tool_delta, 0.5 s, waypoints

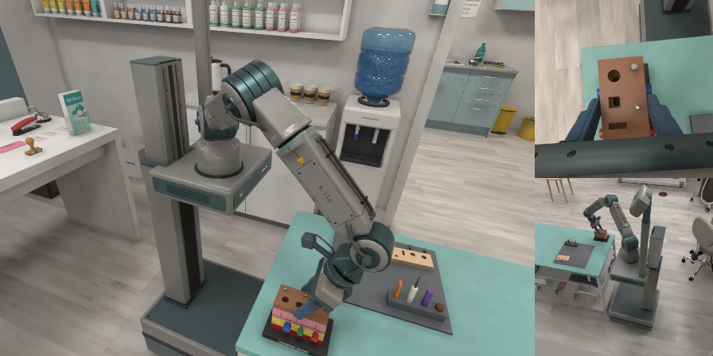R 107 557 425, -43 89 15, 34 0 94, 57. Base. Camera 666, 2 50 86, 100 -5 0

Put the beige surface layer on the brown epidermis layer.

R500504489499501500511 B500500500
